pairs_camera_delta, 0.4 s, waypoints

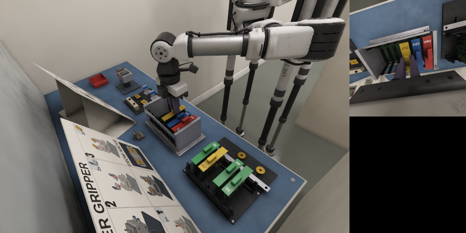R 1 -27 621, 13 72 69, 61 49 -62, 11. Base. Camera 535, -12 -72 -68

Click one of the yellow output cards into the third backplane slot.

position x=+1 y=+3 z=+3 rotation rx=+0.1 ry=+0.0 rz=+0.0 grip=-11 | base forward=+0 left=+0 turn_left=+0.0
